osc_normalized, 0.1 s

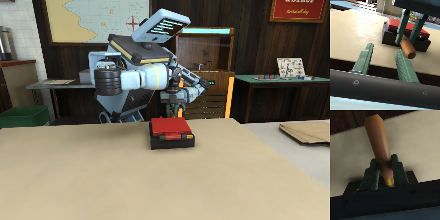R 420 -156 50, 0 0 -100, 74 67 0, 24. L 397 -47 53, 67 -74 0, -74 -67 0, 42. Base. Camera 901 -883 373, -55 77 -32, 81 59 0

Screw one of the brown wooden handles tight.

[0.000, 0.000, 0.000, 0.000, 0.000, 0.000, 1.00, -0.062, -0.074, -0.006, 0.000, 0.000, 0.000, 0.24, 0.000, 0.000, 0.000]
